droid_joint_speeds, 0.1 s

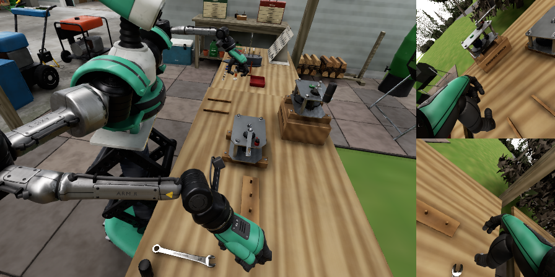R joints 80 115 -82 124 73 -47 33, 378 -489 960, 0 0 -100, 97 -26 0, 57, tips 15 10 125, 24 83 126, 7 83 126, -10 40 66, -21 39 60. L joints 77 97 -65 118 94 -57 1, 445 375 1024, 0 0 -100, -94 34 0, 21, tips 17 -22 107, 17 -72 108, 6 -44 74, -10 -40 66, -22 -39 59. Torso joints 260. Base. Camera 284 -702 1447, 2 78 -62, 100 1 5

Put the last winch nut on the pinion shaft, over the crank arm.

[-0.07, 0.11, -0.12, -0.17, 0.04, 0.26, -0.23, 0.38, 0.000, 0.000, 0.000, 0.000, 0.000, 0.000, 0.000, 0.000, 0.000, 0.000, 0.000, 0.000, 0.000, 0.000, 0.000, 0.00, 0.00, 0.00, 0.00, 0.01, 0.00, -0.01, 0.78, 0.000, 0.000, 0.000, 0.000, 0.000, 0.000, 0.000, 0.000, 0.000, 0.000, 0.000, 0.000, 0.000, 0.000, 0.000, -0.001, 0.000, 0.000, 0.00]
